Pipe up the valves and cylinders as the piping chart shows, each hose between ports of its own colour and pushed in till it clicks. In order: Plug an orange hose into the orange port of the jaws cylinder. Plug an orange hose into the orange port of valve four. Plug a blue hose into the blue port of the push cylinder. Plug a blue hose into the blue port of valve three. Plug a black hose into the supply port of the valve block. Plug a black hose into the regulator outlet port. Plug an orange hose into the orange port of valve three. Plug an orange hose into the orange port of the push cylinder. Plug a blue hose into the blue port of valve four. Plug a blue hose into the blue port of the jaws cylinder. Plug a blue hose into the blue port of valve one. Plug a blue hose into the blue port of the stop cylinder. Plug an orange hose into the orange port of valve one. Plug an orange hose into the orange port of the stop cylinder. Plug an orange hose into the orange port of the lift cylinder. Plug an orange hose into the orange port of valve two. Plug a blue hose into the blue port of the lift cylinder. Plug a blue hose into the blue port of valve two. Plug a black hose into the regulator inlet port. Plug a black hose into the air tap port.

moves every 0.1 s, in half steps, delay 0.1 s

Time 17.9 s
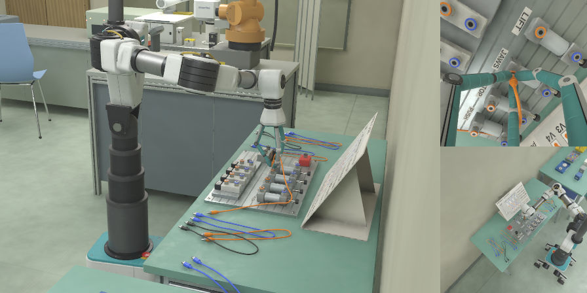C521 R550677677507600496595493471006t500491697i506505698m490505698e486584612

R496522501
R496522501498500501500
hold
R497516502
hold
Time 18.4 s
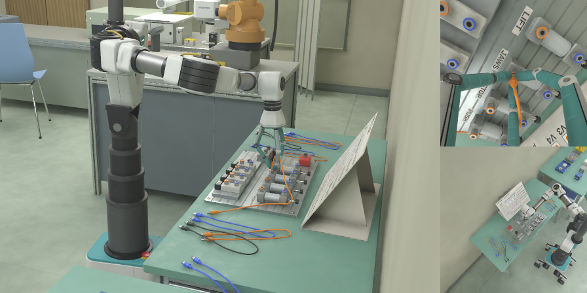C521 R550678677507600496595492471006t500491697i506505698m490505698e487584613

hold
R497504502t500513495i480487490m522487490
R498498501500500500500t500505499i491494496m512493496
R498496501t500496501i503501500m500501500
R497496502t500493502i508504501m496503501
R497494502t500493502i508504501m495503501
